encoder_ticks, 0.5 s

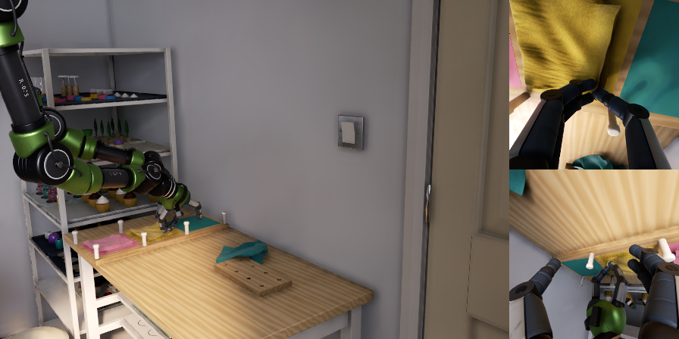R joints -21 7 71 -36 -25 -102, 609 -8 878, 35 39 -85, -91 38 -20, 100, tips 0 -59 146, 12 58 147, -12 58 147. L joints -13 26 43 -19 -36 -148, 631 118 824, -7 -1 -100, 99 12 -7, 0, tips 0 6 143, 12 -6 145, -12 -6 145. Torso joints 788. Base. Camera -136 -1402 1383, 59 78 -21, 80 -61 -3
1804,2133,2852,1635,1759,886,100,0,-59,146,12,58,147,-12,58,147,1905,2345,2540,1827,1634,359,0,0,6,143,12,-6,145,-12,-6,145,788,0,0,2048

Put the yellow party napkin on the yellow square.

1804,2133,2852,1634,1759,886,101,0,-60,146,12,58,147,-12,58,147,1908,2357,2520,1826,1643,359,0,0,5,143,12,-5,145,-12,-5,145,788,0,0,2048
